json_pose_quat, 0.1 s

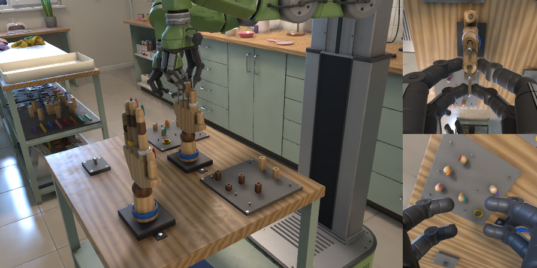R 505 -190 920, 0 0 -100, -51 86 0, 33, tips 18 -24 131, 18 24 130, -18 24 130, -18 -24 130. L 563 4 1016, -2 0 -100, 100 1 -2, 13, tips 18 14 146, 18 -15 146, -18 -8 145, -18 8 145. Base. Camera 1010 800 1269, -48 -78 -40, -84 54 -5
{"right": {"position": [0.505, -0.190, 0.920], "rotation": [0.000, 0.263, -0.965, 0.001], "gripper": 0.033, "thumb": [0.018, -0.024, 0.131], "index": [0.018, 0.024, 0.130], "middle": [-0.018, 0.024, 0.130], "ring": [-0.018, -0.024, 0.130]}, "left": {"position": [0.563, 0.004, 1.016], "rotation": [0.004, -0.702, -0.712, 0.008], "gripper": 0.013, "thumb": [0.018, 0.014, 0.146], "index": [0.018, -0.015, 0.146], "middle": [-0.018, -0.008, 0.145], "ring": [-0.018, 0.008, 0.145]}, "base": [0.000, 0.000, 0.000]}

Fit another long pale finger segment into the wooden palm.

{"right": {"thumb": [0.018, -0.025, 0.131], "ring": [-0.018, -0.023, 0.130]}, "left": {"position": [0.563, 0.003, 1.007], "rotation": [0.003, -0.702, -0.712, 0.006], "gripper": 0.015, "thumb": [0.018, 0.016, 0.146], "index": [0.018, -0.016, 0.146], "middle": [-0.018, -0.010, 0.145], "ring": [-0.018, 0.010, 0.145]}}
